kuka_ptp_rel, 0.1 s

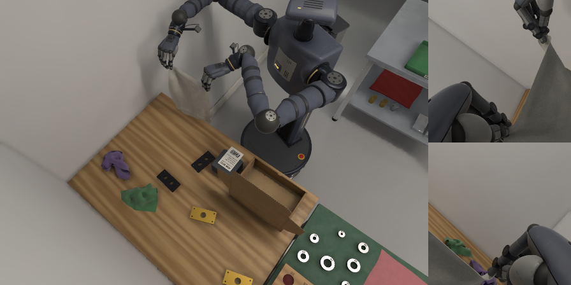R joints 89 80 -77 110 108 -35 -13, 557 -285 363, 40 33 -86, 69 52 51, 0, tips 11 53 122, 21 49 125, 1 51 126, -12 47 122, -27 49 110. L joints 96 5 -81 117 34 -104 74, 475 -97 361, 51 7 -86, -81 37 -45, 0, tips 16 -49 124, 22 -55 127, 5 -43 123, -13 -47 122, -27 -49 109. Torso joints 730. Base. Camera 817 621 1386, -20 -40 -89, -85 52 -5

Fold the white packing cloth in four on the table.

R: PTP_REL {A1 -0.64, A2 -0.45, A3 -0.54, A4 -0.20, A5 -0.50, A6 0.57, A7 0.15}
L: PTP_REL {A1 -0.49, A2 0.40, A3 -0.78, A4 -0.23, A5 -0.14, A6 0.49, A7 1.22}
SET_torso({t1 0.8})
